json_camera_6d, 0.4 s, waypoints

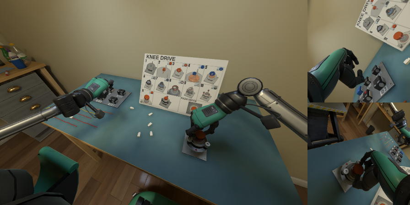R 175 128 398, 5 76 64, -99 12 -5, 18, tips 16 24 106, 18 68 108, 6 45 62, -10 43 56, -22 42 51. L -239 -65 549, -5 4 100, -49 87 -6, 9, tips 18 -30 107, 18 -64 108, 6 -44 74, -10 -40 66, -21 -39 59. Base. Head 22 36. Camera 453, -5 -74 -68
{"right": {"position": [0.175, 0.128, 0.398], "rotation": [0.116, 0.636, -0.763, -0.992, 0.115, -0.054], "gripper": 0.018, "thumb": [0.016, 0.024, 0.106], "index": [0.018, 0.068, 0.108], "middle": [0.006, 0.045, 0.062], "ring": [-0.010, 0.043, 0.056], "little": [-0.022, 0.042, 0.051]}, "left": {"position": [-0.239, -0.065, 0.549], "rotation": [0.871, 0.491, 0.020, -0.490, 0.870, -0.062], "gripper": 0.009, "thumb": [0.018, -0.030, 0.107], "index": [0.018, -0.064, 0.108], "middle": [0.006, -0.044, 0.074], "ring": [-0.010, -0.040, 0.066], "little": [-0.021, -0.039, 0.059]}, "base": [0.000, 0.000, 0.000], "head": [0.384, 0.627]}

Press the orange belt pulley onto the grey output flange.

{"right": {"position": [0.175, 0.130, 0.398], "rotation": [-0.108, 0.643, -0.758, -0.993, -0.030, 0.116], "gripper": 0.003, "thumb": [0.016, 0.031, 0.104], "index": [0.019, 0.059, 0.104], "middle": [0.006, 0.045, 0.063], "ring": [-0.010, 0.042, 0.056], "little": [-0.021, 0.042, 0.051]}, "left": {"position": [-0.239, -0.065, 0.549], "rotation": [0.870, 0.493, 0.015, -0.491, 0.868, -0.067], "gripper": 0.009, "thumb": [0.019, -0.030, 0.106], "index": [0.018, -0.064, 0.108], "middle": [0.007, -0.044, 0.074], "ring": [-0.010, -0.041, 0.065], "little": [-0.021, -0.039, 0.059]}, "base": [0.000, 0.000, 0.000], "head": [0.383, 0.627]}
